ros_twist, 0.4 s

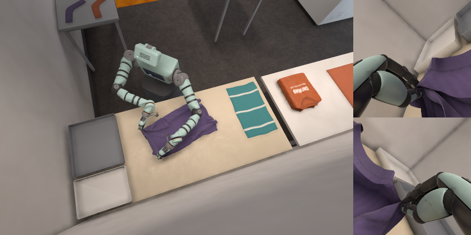R 592 116 127, 45 -4 -89, 89 -8 45, 0, tips 16 38 103, 19 49 106, 5 41 103. L 724 343 127, 43 -15 -89, -84 29 -46, 0, tips 14 -36 103, 18 -48 106, 2 -47 105. Base. Camera 830 498 1430, -32 -12 -94, -42 91 3

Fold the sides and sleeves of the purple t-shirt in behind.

right_twist: {linear: {x: 0.051, y: -0.030, z: -0.070}, angular: {x: 0.01, y: 0.06, z: 0.00}}
right_gripper: {position: 0.000}
right_thumb: {thumb_x: 0.000, thumb_y: 0.000, thumb_z: 0.000}
right_index: {index_x: 0.000, index_y: 0.000, index_z: 0.000}
right_middle: {middle_x: 0.000, middle_y: 0.000, middle_z: 0.000}
left_twist: {linear: {x: 0.050, y: -0.028, z: -0.071}, angular: {x: 0.03, y: 0.06, z: -0.02}}
left_gripper: {position: 0.000}
left_thumb: {thumb_x: 0.000, thumb_y: 0.000, thumb_z: 0.000}
left_index: {index_x: 0.000, index_y: 0.000, index_z: 0.000}
left_middle: {middle_x: 0.000, middle_y: 0.000, middle_z: 0.000}
cmd_vel: {linear: {x: 0.000, y: 0.000}, angular: {z: 0.000}}
